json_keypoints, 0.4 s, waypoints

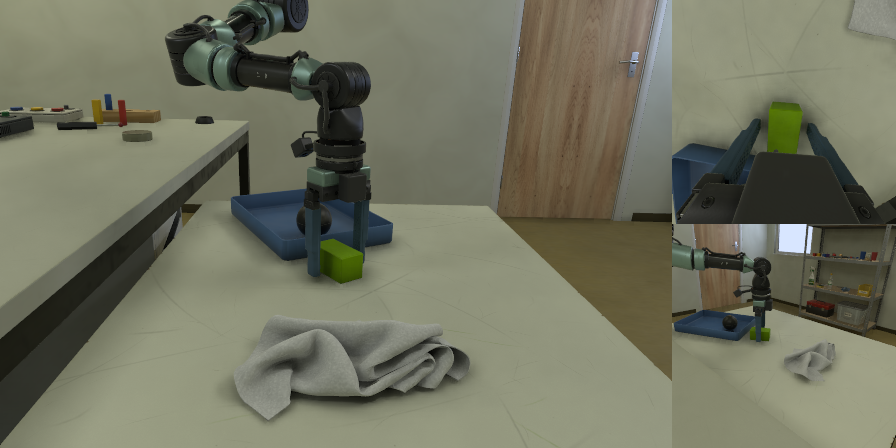R 516 121 739, 0 0 -100, 58 -81 0, 68. Camera 1189 103 1019, -95 2 -32, 1 100 2
{"arm": {"points": [515.8, 120.8, 858.5, 490.0, 156.9, 738.7, 541.2, 85.2, 738.4]}}

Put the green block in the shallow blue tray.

{"arm": {"points": [515.1, 121.2, 858.2, 502.0, 139.4, 738.3, 527.6, 103.5, 738.2]}}
